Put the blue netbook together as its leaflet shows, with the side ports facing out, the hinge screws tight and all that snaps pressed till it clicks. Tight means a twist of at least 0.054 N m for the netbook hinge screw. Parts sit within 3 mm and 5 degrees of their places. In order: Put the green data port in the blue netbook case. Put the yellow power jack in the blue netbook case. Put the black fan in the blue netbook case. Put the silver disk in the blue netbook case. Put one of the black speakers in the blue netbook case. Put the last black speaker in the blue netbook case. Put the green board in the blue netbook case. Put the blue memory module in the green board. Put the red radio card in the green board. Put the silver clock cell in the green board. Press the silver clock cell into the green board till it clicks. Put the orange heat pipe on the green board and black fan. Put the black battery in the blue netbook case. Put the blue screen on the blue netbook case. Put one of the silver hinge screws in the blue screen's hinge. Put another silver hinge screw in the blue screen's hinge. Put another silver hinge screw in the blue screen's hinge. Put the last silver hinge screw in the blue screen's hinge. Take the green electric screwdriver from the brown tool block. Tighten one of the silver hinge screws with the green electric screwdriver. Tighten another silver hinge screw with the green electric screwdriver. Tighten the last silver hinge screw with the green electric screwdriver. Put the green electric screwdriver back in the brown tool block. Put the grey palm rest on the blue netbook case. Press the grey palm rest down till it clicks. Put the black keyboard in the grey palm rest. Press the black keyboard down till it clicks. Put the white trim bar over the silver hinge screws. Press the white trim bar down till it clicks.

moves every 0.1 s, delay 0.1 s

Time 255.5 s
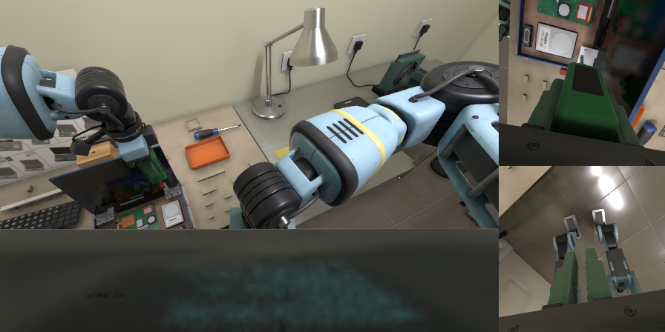C554 R508614282501600501600499503011e576545313 L439605325500600500455500589042e377528284 E500554

hold
hold
hold
hold
hold
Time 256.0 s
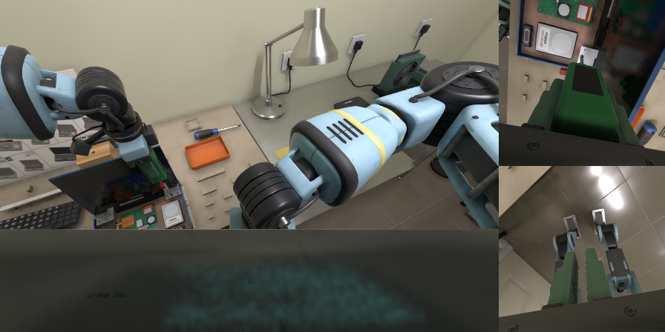C554 R508614282501600501600499503011e576546313 L439605325500600500455500589042e377528283 E500554

hold
hold
hold
hold
hold
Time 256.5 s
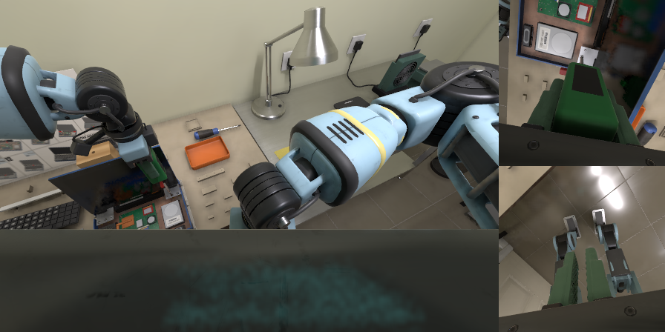C554 R508614282501600501600499503011e576545313 L439605324500600500455500589042e377528283 E500554

hold
hold
L500506500
hold
hold
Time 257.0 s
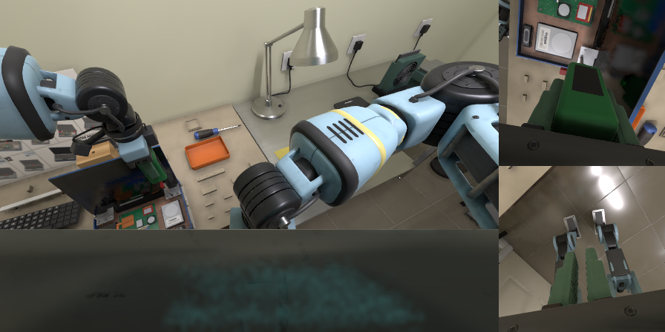C554 R508614282501600501600499503011e576545313 L439605324500600500455500589042e377528283 E500554

hold
hold
hold
hold
hold
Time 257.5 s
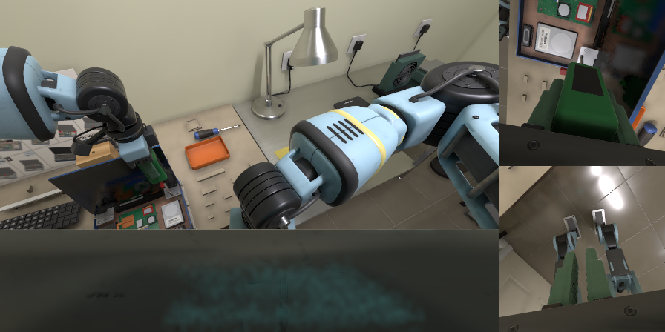C554 R508614282501600501600499503011e576545313 L439605324500600500455500589042e377528284 E500554

L500506500
hold
hold
hold
hold
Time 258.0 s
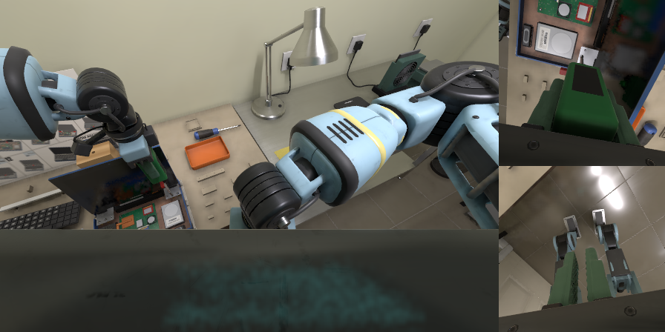C554 R508614282501600501600499503011e576545313 L439605325500600500454500589042e377528284 E500554

hold
hold
hold
hold
hold
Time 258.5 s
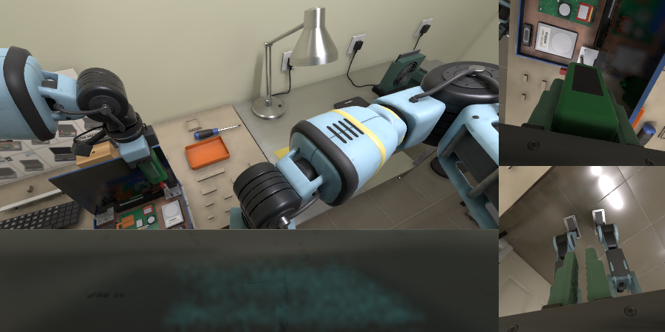C554 R508614282501600501600499503011e576545313 L439605325500600500453500588042e377528284 E500554

hold
hold
hold
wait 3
L500503500
L500500499
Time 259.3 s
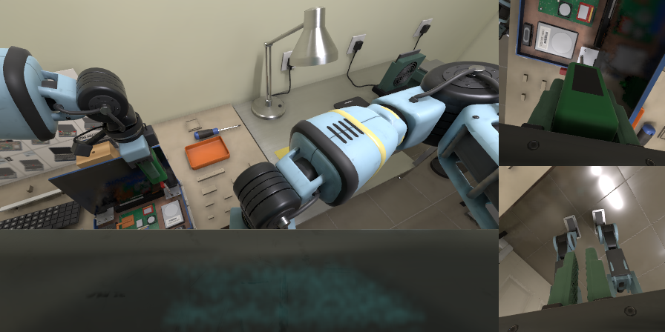C554 R508614282501600501600499503011e576545313 L439605325500600500453500588042e377528284 E500554

L500499499500500500500
L500499500500497500500
L500498500500496500500
L500497500500497500500
L500493500500498500500
